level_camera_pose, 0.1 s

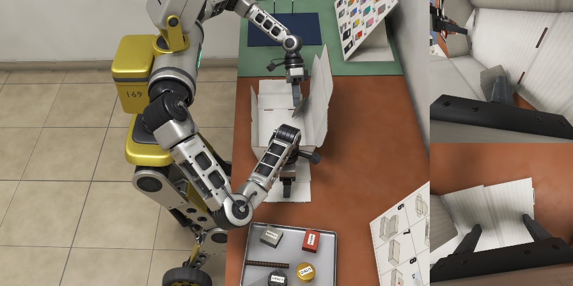R 133 1206 918, 0 100 0, -5 0 -100, 90. L 201 1171 1238, 3 74 -68, -4 68 74, 0. Base. Camera 1221, -6 74 67, 100 7 0
R533802480500600500495500400090 L550793559503574432496568574000 B500500500

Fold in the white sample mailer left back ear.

R533805480500600500495500400090 L552794557506574433492567574000
